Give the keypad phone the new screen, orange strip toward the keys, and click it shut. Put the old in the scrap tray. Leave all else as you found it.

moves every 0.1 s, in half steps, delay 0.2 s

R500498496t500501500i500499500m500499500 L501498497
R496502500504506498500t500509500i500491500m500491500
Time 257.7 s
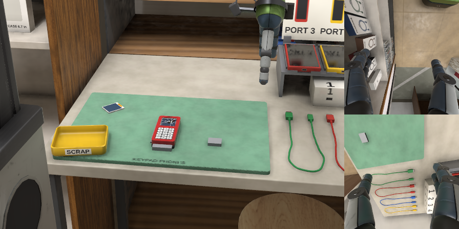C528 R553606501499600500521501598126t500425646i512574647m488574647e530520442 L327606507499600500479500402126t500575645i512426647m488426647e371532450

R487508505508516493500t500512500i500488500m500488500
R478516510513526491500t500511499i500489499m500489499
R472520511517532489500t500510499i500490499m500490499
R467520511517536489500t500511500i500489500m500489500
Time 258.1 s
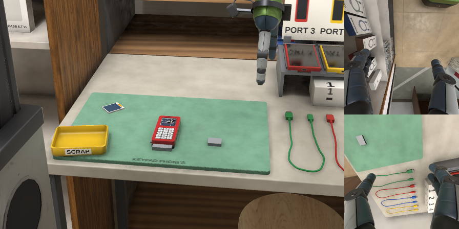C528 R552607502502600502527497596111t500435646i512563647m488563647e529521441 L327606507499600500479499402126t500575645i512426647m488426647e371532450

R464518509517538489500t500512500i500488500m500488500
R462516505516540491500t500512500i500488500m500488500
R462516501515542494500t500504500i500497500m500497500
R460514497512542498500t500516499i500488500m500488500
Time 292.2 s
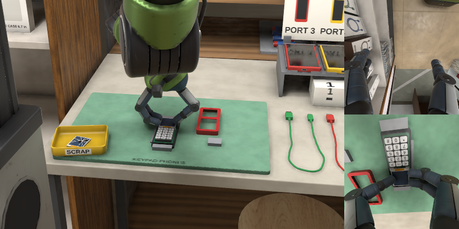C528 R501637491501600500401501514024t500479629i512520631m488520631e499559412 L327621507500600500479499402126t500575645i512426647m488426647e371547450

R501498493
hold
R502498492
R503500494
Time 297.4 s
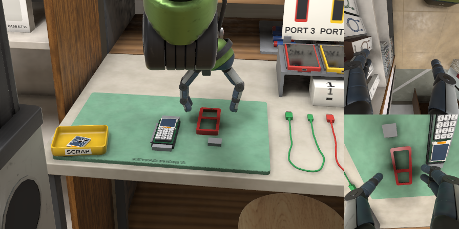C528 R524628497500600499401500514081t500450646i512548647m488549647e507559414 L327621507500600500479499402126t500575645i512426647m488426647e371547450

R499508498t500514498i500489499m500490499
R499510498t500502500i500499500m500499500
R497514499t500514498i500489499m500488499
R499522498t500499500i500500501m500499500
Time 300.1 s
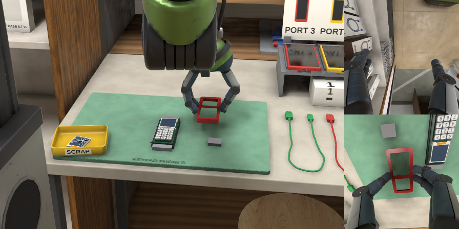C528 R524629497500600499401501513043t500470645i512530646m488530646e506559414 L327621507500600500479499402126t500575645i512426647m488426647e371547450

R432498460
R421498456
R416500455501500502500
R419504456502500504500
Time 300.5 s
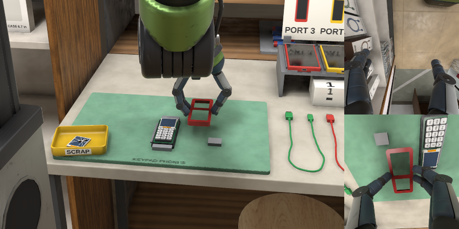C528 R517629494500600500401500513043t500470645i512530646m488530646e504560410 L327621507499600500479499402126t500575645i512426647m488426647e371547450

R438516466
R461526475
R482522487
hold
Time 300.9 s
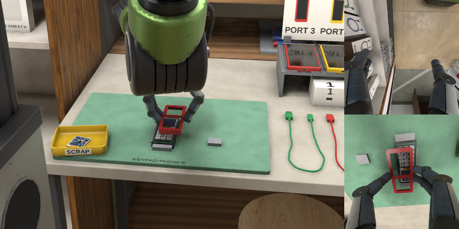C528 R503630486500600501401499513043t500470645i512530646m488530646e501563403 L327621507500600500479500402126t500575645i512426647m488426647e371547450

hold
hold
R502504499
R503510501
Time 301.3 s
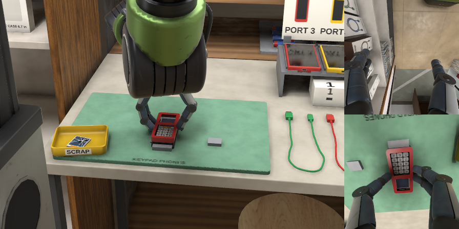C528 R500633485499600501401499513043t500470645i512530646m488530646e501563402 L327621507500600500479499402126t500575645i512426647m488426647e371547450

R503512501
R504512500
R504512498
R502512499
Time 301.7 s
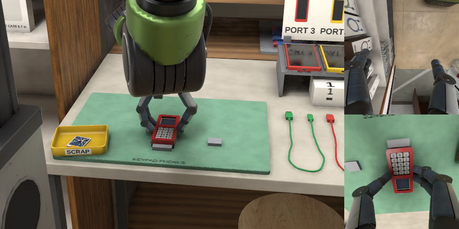C528 R500635485499600501401499513043t500470645i512530646m488530646e501563403 L327621507500600500479500402126t500575645i512426647m488426647e371547450

R502510499
hold
R504502498
R503496496
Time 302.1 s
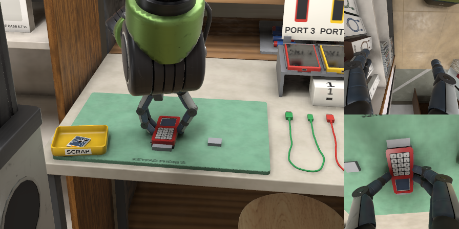C528 R500635485499600501401499513043t500470645i512530646m488530646e501562404 L327621507500600500479500402126t500575645i512426647m488426647e371547450

R503494496
R502492499
hold
hold
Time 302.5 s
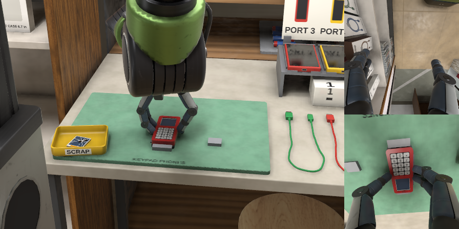C528 R501635485499600501401499513043t500470645i512530646m488530646e501563403 L327621508500600500479499402126t500575645i512426647m488426647e371547450

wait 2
R501500497t500509498i500492498m500491498
Rt500503500i500497500m500497500
R501496497t500499500i500501500m500501500
R504488498t500498500i500502500m500502500
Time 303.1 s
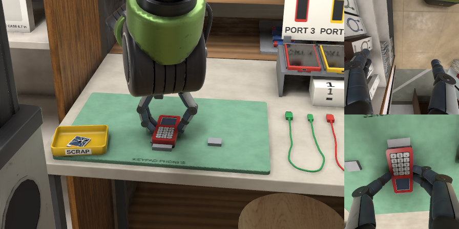C528 R501635485499600501401499513043t500470645i512530646m488530646e501562403 L327621507500600500479499402126t500575645i512426647m488426647e371547450

R503470496t500497500i500503500m500503500
R504450495t500496500i500505500m500505500
R504428491t500488500i500512500m500512500
R508414486t500489500
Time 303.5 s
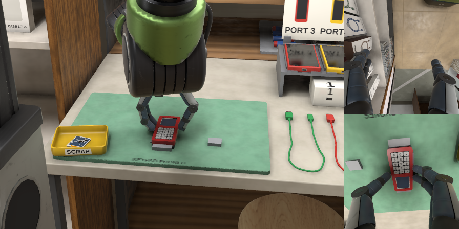C528 R501633485499600501401499513047t500468645i512532647m488532647e501563403 L327621507500600500479499402126t500575645i512426647m488426647e371547450

R514404476
R520404466t500496500
R521416463500500500500
R516434466m500501500
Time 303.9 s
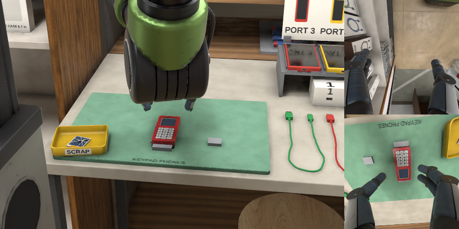C528 R502618483499600502401499513069t500456645i512543647m488543647e502564399 L327621507500600500479499402126t500575645i512426647m488426647e371547450

R509460479
R506482490
hold
R502498499
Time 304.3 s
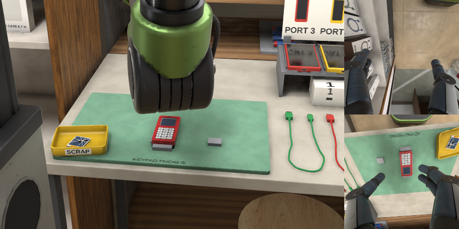C528 R505606478499600502401498513072t500455645i512544647m488544647e503565395 L327621507500600500479500402126t500575645i512426647m488426647e371547450

hold
hold
hold
hold
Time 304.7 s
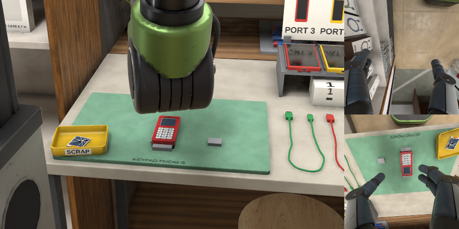C528 R505605478499600502401499513072t500455645i512544647m488544647e503565395 L327621507500600500479499402126t500575645i512426647m488426647e371547450

hold
hold
hold
hold
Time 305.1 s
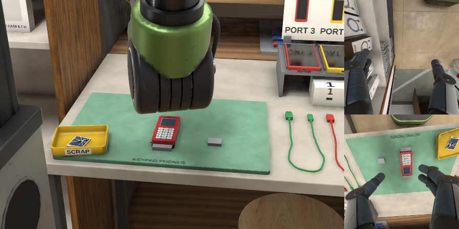C528 R505605478499600502401499513072t500455645i512544647m488544647e503565395 L327621507500600500479500402126t500575645i512426647m488426647e371547450

hold
hold
hold
hold
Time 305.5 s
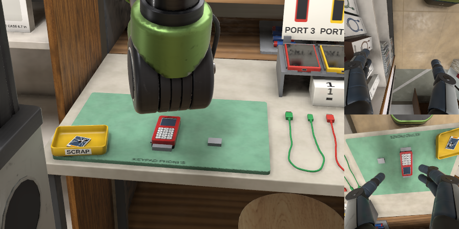C528 R505605478499600502401499513072t500455645i512544647m488544647e503565395 L327621507500600500479499402126t500575645i512426647m488426647e371547450

done
